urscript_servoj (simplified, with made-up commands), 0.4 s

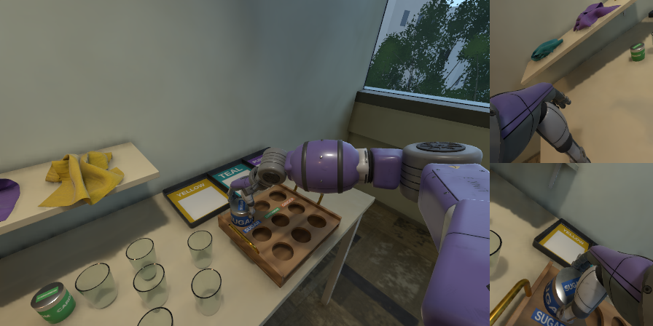R joints 94 76 -81 102 59 -46 38, 533 -375 882, 0 0 -100, 100 -1 0, 65, tips 15 7 124, 24 87 125, 6 87 125, -10 43 56. L joints 15 55 46 120 67 -94 3, 384 454 1003, 0 0 -100, -100 1 0, 96, tips 15 12 123, 21 -106 124, 4 -106 125, -13 -107 122. Torso joints 416. Base. Head -41 29. Camera 160 -60 1322, 65 -58 -49, -66 -75 0
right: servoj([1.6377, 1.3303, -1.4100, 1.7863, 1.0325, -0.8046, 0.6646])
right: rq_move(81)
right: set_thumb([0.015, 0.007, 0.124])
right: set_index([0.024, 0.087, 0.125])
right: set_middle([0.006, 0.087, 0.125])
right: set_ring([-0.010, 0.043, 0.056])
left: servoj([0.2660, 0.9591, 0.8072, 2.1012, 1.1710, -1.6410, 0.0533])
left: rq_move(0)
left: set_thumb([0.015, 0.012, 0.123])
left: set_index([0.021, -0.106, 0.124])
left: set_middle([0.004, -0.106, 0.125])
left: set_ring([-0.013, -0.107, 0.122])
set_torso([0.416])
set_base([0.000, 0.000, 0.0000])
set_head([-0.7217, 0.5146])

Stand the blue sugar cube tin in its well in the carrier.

right: servoj([1.6165, 1.3228, -1.4153, 1.7744, 1.0134, -0.7821, 0.6753])
right: rq_move(121)
right: set_thumb([0.015, 0.022, 0.123])
right: set_index([0.023, 0.080, 0.125])
right: set_middle([0.006, 0.077, 0.124])
set_base([0.000, 0.000, 0.0001])
